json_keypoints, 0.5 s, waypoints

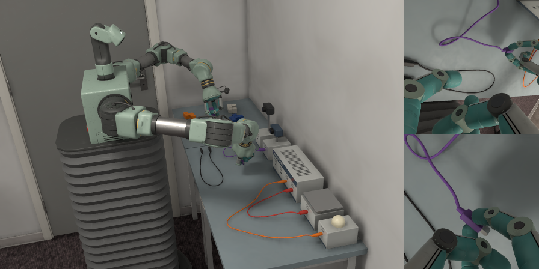R 531 -58 66, 4 51 -86, 38 -81 -46, 17, tips 0 27 101, 10 3 146, -11 4 147. L 483 140 182, 16 -50 -85, 76 -49 43, 31, tips 0 -28 102, 18 -11 147, -18 -10 147. Base. Camera 124 -1620 1033, 14 88 -46, 98 -19 -7
{"right": {"points": [526.9, -119.0, 169.4, 524.2, -43.6, 74.3, 538.0, -73.2, 57.5], "thumb": [0.0, 27.3, 100.9], "index": [9.9, 3.3, 146.4], "middle": [-10.8, 3.7, 146.9]}, "left": {"points": [463.8, 200.1, 284.0, 502.1, 127.6, 192.8, 463.3, 152.3, 171.0], "thumb": [0.0, -28.2, 102.0], "index": [18.3, -10.6, 146.6], "middle": [-18.2, -10.3, 146.8]}, "base": [0.0, 0.0, 0.000]}

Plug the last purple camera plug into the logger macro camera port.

{"right": {"points": [490.3, -163.8, 180.5, 492.3, -71.8, 102.6, 510.2, -81.6, 94.6], "thumb": [0.0, 27.4, 100.8], "index": [1.9, 2.4, 142.7], "middle": [-3.0, 3.4, 143.9]}, "left": {"points": [490.1, 87.6, 225.5, 507.4, -9.8, 152.8, 462.3, 8.0, 136.3], "thumb": [0.0, -28.2, 101.5], "index": [18.1, -10.5, 146.5], "middle": [-19.0, -10.6, 146.6]}}
